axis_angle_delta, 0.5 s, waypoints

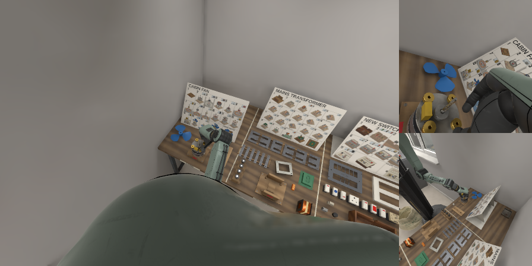R 569 -201 126, 5 1 -100, 99 15 5, 18, tips 19 31 148, 20 82 150, 8 53 89, -14 49 80. Base. Head -17 57. Camera 96 -21 1001, 52 -16 -84, -30 -95 0

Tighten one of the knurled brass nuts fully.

position: 0.0 0.0 -0.5; rotation: 0.28 0.66 -0.69 0.1; gripper: 1.4; thumb: 0.0 0.2 0.0; index: 0.0 -0.3 0.0; middle: 0.0 -0.1 0.1; ring: 0.0 0.0 0.0
